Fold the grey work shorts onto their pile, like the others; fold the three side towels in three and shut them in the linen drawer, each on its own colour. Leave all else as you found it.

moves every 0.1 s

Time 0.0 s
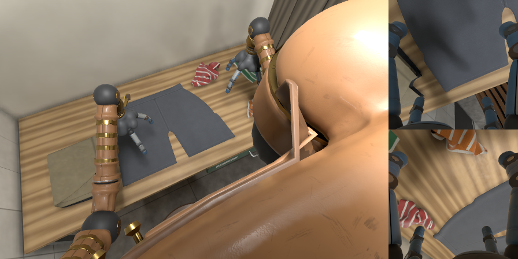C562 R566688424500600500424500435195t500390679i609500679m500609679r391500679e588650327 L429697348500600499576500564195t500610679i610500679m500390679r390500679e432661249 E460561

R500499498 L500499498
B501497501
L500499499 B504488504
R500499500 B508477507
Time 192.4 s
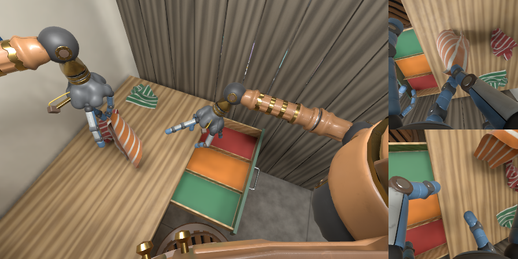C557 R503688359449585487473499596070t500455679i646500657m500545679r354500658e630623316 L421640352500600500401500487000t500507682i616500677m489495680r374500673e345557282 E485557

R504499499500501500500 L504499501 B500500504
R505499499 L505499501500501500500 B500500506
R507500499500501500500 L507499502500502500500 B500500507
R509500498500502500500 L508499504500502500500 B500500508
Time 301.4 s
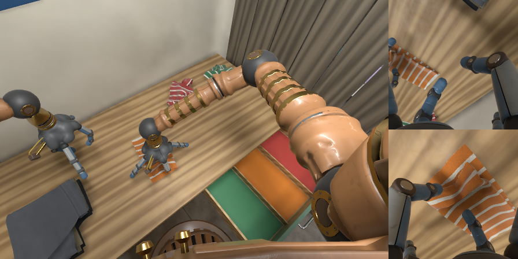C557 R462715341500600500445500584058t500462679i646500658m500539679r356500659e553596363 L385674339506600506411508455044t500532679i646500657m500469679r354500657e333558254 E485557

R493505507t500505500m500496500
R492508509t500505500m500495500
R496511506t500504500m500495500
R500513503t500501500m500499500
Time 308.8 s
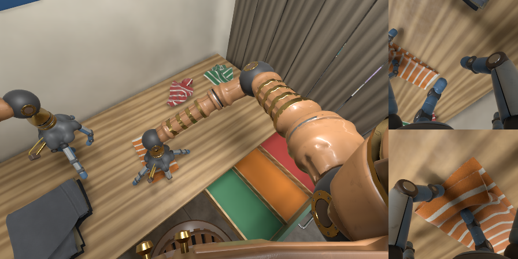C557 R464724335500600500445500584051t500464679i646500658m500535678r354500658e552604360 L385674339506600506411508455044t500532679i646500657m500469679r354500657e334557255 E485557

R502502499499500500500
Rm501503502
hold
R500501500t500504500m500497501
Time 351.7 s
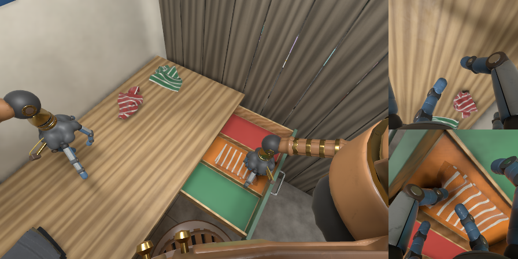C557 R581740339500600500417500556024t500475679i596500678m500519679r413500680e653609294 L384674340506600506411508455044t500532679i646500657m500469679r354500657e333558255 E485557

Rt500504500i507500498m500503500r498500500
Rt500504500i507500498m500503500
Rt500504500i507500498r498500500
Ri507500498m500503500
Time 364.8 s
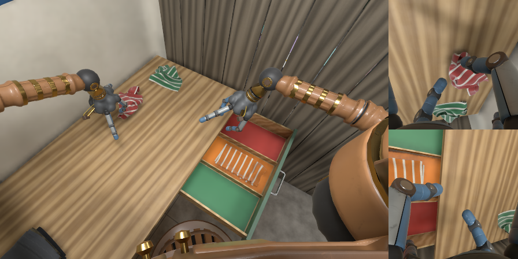C557 R539682377455589499467484593059t500461679i646500658m500540679r357500660e647607307 L399693399495597524403501476044t500532679i646500657m500469679r354500657e358578299 E485557

hold
L499500499
L498500499
hold
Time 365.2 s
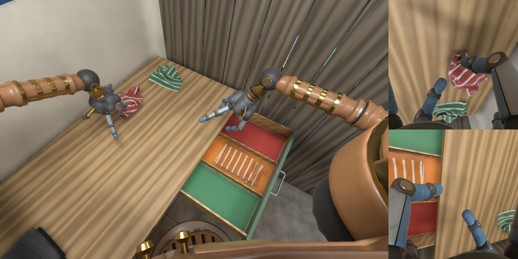C557 R539682377455589499467484593059t500461679i646500658m500540679r357500660e647607306 L399693399495597524403501476044t500532679i646500657m500469679r354500657e358578299 E485557

hold
hold
L500500501500503501500t500494500m500505500
L500500504499508502500m500510500e508499509
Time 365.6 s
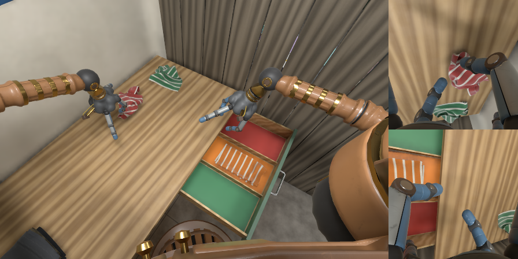C557 R539682377455589499467484593059t500461679i646500658m500540679r357500660e647607307 L399693400495597524402500480038t500529679i646500657m500471679r354500657e359578300 E485557

L501500506499512504500t500494500m500505500e510498511
L501500507498515505500t500494500m500505500e511500511
R500499499 L501501506498516505500t500497499i499500501m500503499r501500501e512501512
L500502507498516505500t500494497i495500505m500509496r505500505e512502511
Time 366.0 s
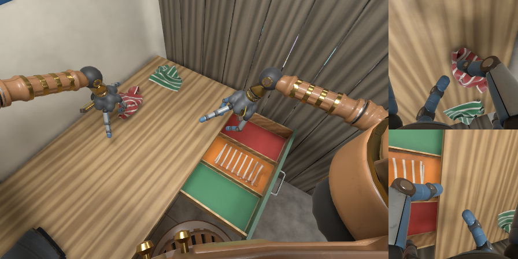C557 R539682377455589499467484593059t500461679i646500658m500540679r357500660e647607306 L399694403494597522400493503025t500522679i646500658m500477678r355500658e362577304 E485557

L501503507498517504500t500499500i500499500m500501500r499500500e513504511
L501504507498517504500t500497499i499500501m500503499r501500501
L501504507499516505500t500495498i496500503m500506497r503500503
L501506505498516505500t500501501i502500498m500498502r498500498
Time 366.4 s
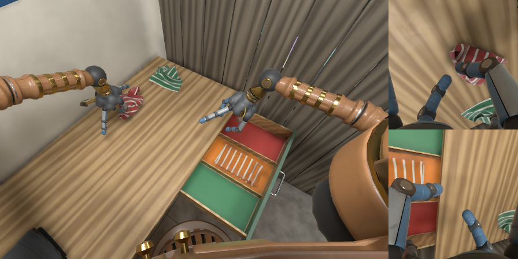C557 R539683377455589499467484593059t500461679i646500658m500540679r357500660e647608306 L400698407493598521405487530014t500518677i642500661m500483676r358500661e367579308 E485557

L501505506498516505500
L502506506499516505500m500495503
L500506506499517505500e513505510
L500506506498517504500e513504510
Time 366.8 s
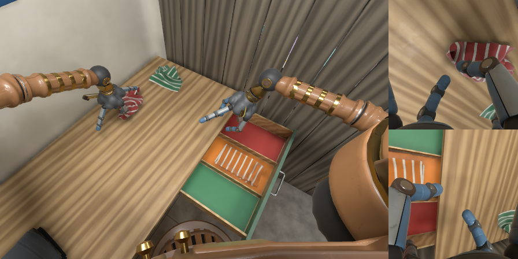C557 R539683377455589499467484593059t500461679i646500658m500540679r357500660e647607306 L401700410491598520418481554023t500521679i646500657m500478679r354500657e372580311 E485557

L499507505498516504500
L499510504498516504500
L499513503497516504500
L498516502497515504500
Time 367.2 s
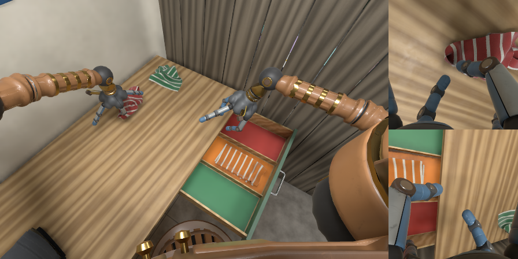C557 R539682377455589499467484593059t500461679i646500658m500540679r357500660e647607306 L400705412490598517435480574024t500521679i646500657m500478679r354500657e376583314 E485557

L499514502498513504500
L499509501499509503500
L499504500500505501500
hold
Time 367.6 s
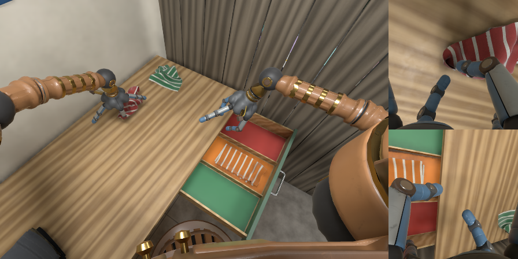C558 R539682377455589499467484593059t500461679i646500658m500540679r357500660e647607306 L400709413489598517446480581024t500521679i646500657m500478679r354500657e379587315 E485557

L499499498
hold
hold
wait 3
L500498498
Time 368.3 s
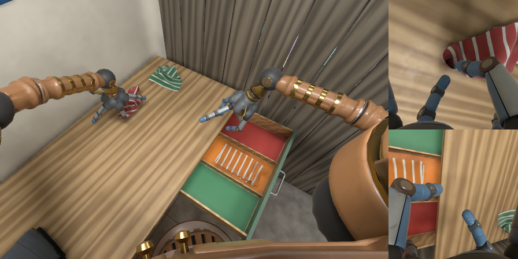C558 R539682377455589499467484593059t500461679i646500658m500540679r357500660e647607306 L400709413489598517445479581024t500521679i646500657m500478679r354500657e379587315 E485557

hold
hold
hold
L500502499
L500505499
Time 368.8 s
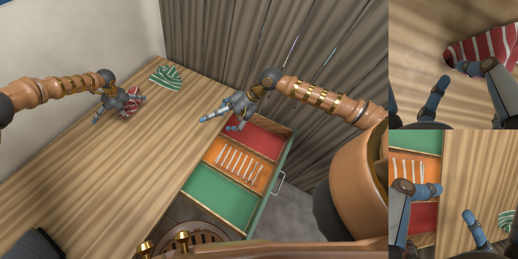C557 R539682377455589499467484593059t500461679i646500658m500540679r357500660e647607306 L400709413489598517445479581024t500521679i646500657m500478679r354500657e379587315 E485557

L500508499e509507504
L500510499
L500511499
L501511499
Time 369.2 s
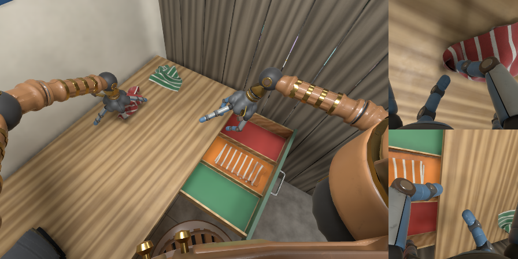C558 R539682377455589499467484593059t500461679i646500658m500540679r357500660e647607306 L401714413489598517445480581024t500521679i646500657m500478679r354500657e381590316 E485557

L500511499
L500510499
L500507499
L500505499
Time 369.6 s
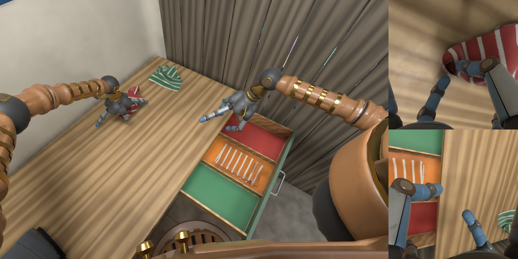C558 R539682377455589499467484593059t500461679i646500658m500540679r357500660e647607306 L401719414489598517445480581024t500521679i646500657m500478679r354500657e384594316 E485557

hold
hold
L499499498
hold
hold
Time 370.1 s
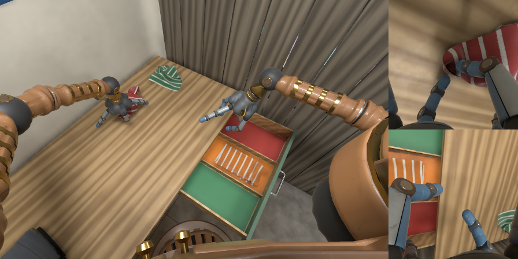C557 R539682377455589499467484593059t500461679i646500658m500540679r357500660e647607306 L401720414489598517445479581024t500521679i646500657m500478679r354500657e384594316 E485557

hold
Lt500495500m500506500
hold
Lt500495500m500506500
Lt500495500m500506499
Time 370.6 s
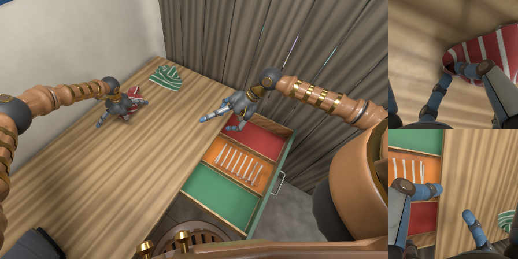C558 R539682377455589499467484593059t500461679i646500658m500540679r357500660e647607306 L401720414489598517445479581012t500516679i646500657m500484679r354500657e384594316 E485557

Lt500495500m500506500
Lt500495500m500506500
Lt500494500m500506500
Lt500494500m500507501
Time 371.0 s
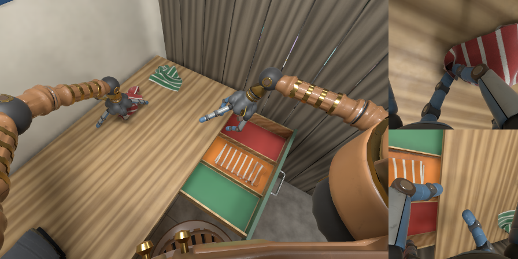C558 R539682377455589499467484593059t500461679i646500658m500540679r357500660e647607306 L401719414489598517445479581001t500510680i646500657m500490680r354500657e384594316 E485557

Lt500494499m500508500
Lt500492500m500509499
Lt500493498i499500501m500510496r501500501
Lt500490494i495500504m500516493r505500504
